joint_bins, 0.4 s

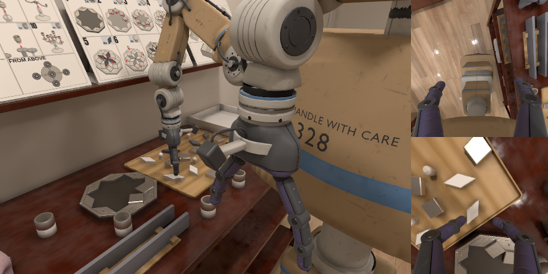R joints 9 123 -71 133 -26 -7 41, 84 -524 827, -4 0 -100, 44 90 -2, 49, tips 0 -34 146, 0 33 146. L joints 124 -15 -89 87 -84 32 -76, 283 -32 1032, 0 0 -100, 0 -100 0, 126, tips 0 75 146, 0 -74 147. Torso joints 469. Base. Camera 513 140 1276, -59 -70 -40, -77 64 1

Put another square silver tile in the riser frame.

140 136 76 143 161 111 154 101 128 128 128 128 128 128 128 128 128 128 128 128 128 255 128 128 128 128 128 128 128 128 128 128
